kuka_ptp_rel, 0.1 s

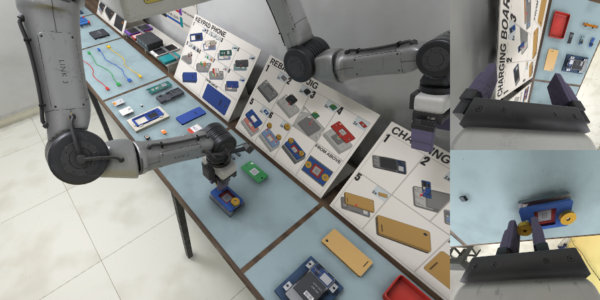R joints 32 24 -94 98 31 -74 -9, 270 -54 65, 0 0 -100, 100 6 0, 24. L joints 31 6 -1 90 6 -99 0, 617 273 329, 38 0 -93, 0 -100 0, 94. Torso joints 598. Base. Camera 683 -358 747, -54 43 -73, 62 79 0

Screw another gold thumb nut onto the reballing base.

R: PTP_REL {A1 0.11, A2 0.18, A3 0.01, A4 -0.19, A5 0.24, A6 0.26, A7 -0.38}
R: GRIP(20.3)
